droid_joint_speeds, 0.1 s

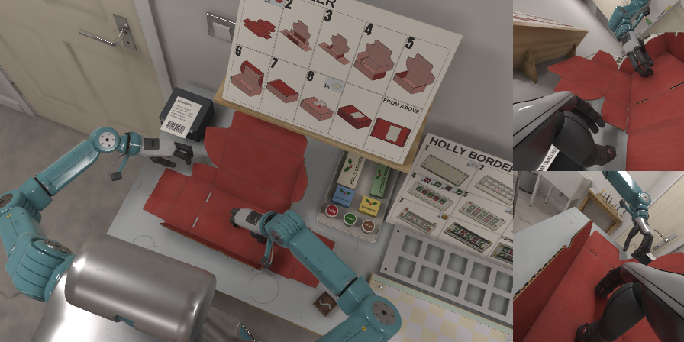R joints 56 32 -78 105 63 -52 -11, 388 -18 878, 1 1 -100, 19 98 1, 60, tips 15 9 125, 21 84 125, 4 84 126. L joints 21 51 -27 93 105 -46 -63, 477 236 906, 19 -37 -91, -48 77 -42, 33, tips 16 -21 124, 21 -69 125, 4 -70 126. Torso joints 360. Base. Camera 24 -215 2281, 35 17 -92, 44 -90 0

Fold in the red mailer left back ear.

[0.00, 0.00, 0.00, 0.00, 0.00, 0.00, 0.00, 0.40, 0.000, 0.000, 0.000, 0.000, 0.000, 0.000, 0.000, 0.000, 0.000, 0.25, -0.36, -0.07, -0.48, 0.08, -0.20, -0.30, 0.75, 0.000, -0.021, 0.000, 0.000, 0.016, 0.000, 0.000, 0.025, 0.000, 0.000, 0.000, 0.000, 0.00]
